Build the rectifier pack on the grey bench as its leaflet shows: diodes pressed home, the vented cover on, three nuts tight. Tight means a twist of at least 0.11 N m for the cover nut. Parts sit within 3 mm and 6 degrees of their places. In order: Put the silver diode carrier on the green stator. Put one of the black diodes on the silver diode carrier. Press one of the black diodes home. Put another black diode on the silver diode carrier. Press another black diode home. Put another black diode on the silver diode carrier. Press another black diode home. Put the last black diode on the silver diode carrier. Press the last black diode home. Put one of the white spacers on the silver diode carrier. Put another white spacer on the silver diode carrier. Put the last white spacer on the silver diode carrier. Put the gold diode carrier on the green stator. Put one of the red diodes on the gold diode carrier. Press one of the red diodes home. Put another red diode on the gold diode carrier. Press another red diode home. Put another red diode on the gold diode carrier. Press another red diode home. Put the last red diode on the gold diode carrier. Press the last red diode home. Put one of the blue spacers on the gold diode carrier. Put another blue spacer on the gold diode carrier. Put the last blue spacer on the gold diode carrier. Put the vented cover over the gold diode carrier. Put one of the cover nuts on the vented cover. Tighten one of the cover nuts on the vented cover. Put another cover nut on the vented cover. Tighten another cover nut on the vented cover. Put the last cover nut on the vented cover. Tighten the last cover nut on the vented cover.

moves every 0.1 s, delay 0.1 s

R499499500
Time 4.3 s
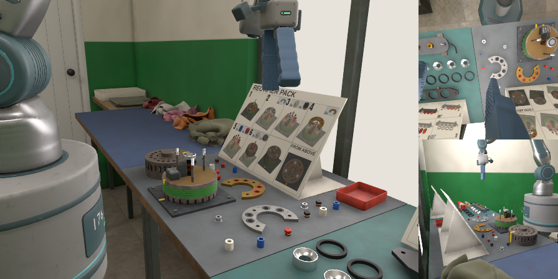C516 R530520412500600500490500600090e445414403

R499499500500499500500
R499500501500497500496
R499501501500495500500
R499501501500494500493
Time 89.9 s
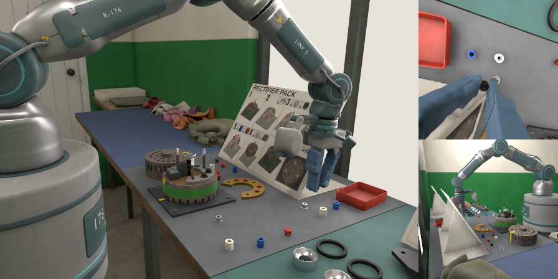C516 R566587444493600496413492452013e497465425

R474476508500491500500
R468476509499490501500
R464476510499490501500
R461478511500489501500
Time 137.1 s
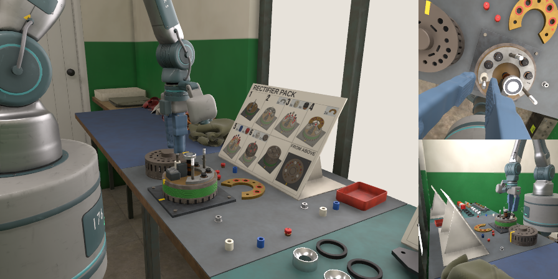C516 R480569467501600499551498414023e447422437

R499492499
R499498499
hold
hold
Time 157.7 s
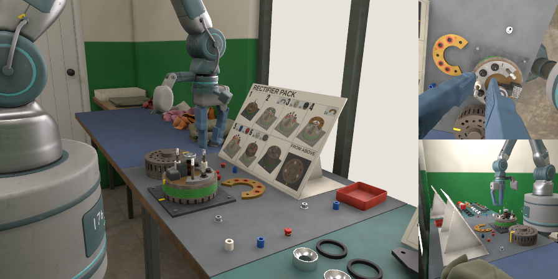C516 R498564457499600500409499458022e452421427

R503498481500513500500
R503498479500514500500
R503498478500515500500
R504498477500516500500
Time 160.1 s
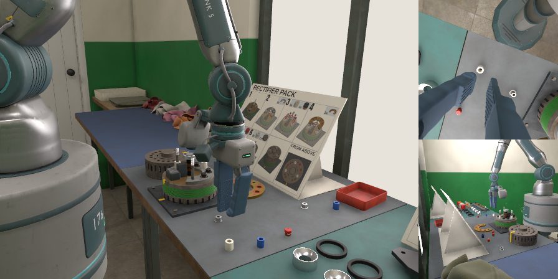C516 R509582402499600500450500587022e472429401

R500511495500511500500
R500510497500511500500
R499509498500511500500
R499508499499510499500
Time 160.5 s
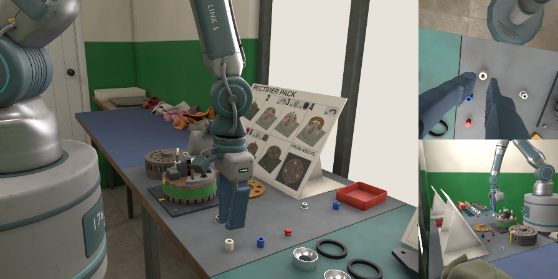C516 R510587400499600500466500594022e477433400

R499508500500507499500
R499508500500504500500
R499506499
R499505500
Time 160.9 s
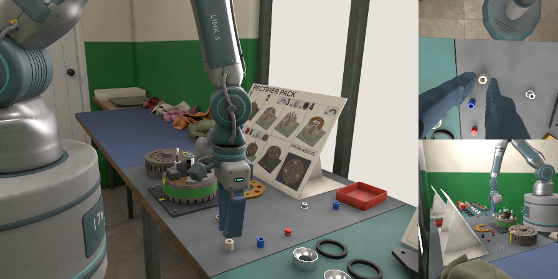C516 R510591400500600500477500597022e480436400

R500503500
hold
hold
hold
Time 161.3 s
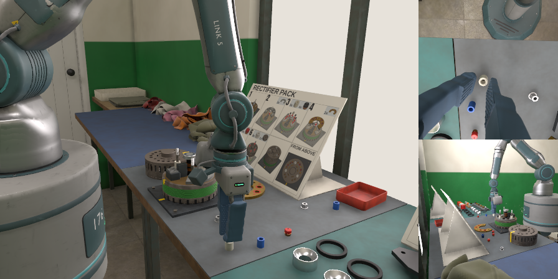C516 R510593400500600500477500597022e481437400

R499500500
R499502500
R499504500500499499500
R498506500
R498507500
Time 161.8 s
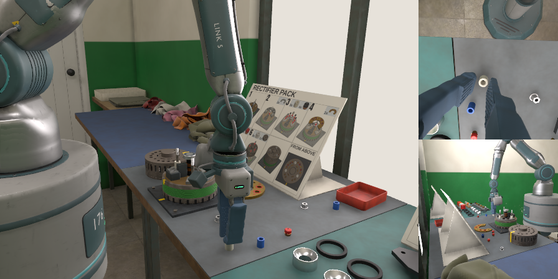C516 R510594400500600500476500597022e482438400

R499507500
R499506500
R499505500
R499504500
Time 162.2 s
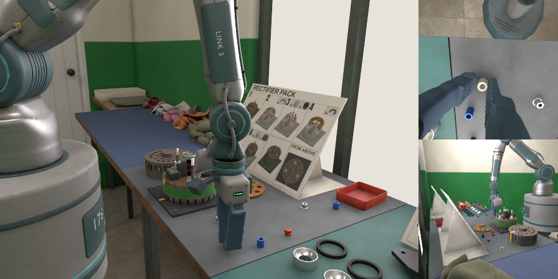C516 R509598400500600500476500597022e485441400

R500502500
R500501500
hold
hold
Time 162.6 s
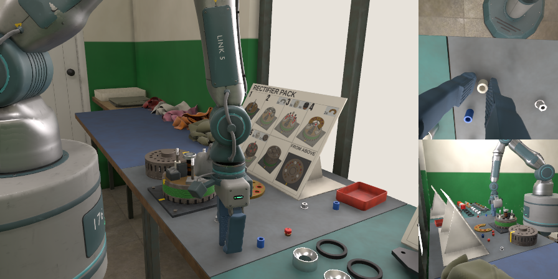C516 R510599400500600500476500597022e486442400

hold
R499499499500500500496
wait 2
R499499500500500500506
hold
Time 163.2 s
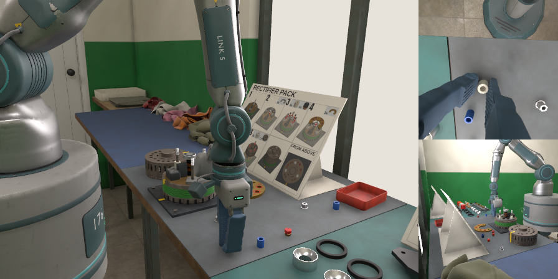C516 R510599399500600500476500597018e486442400

hold
R499499500500500500495
hold
R499499500500500500494
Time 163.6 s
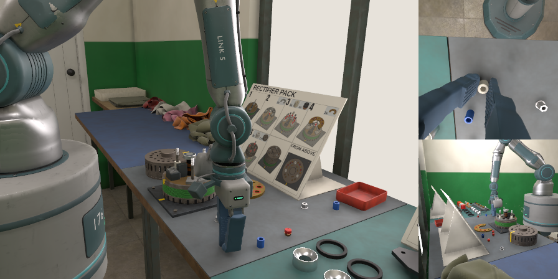C516 R510599399500600500476500597016e486442399

hold
hold
hold
R499493500
R499487501
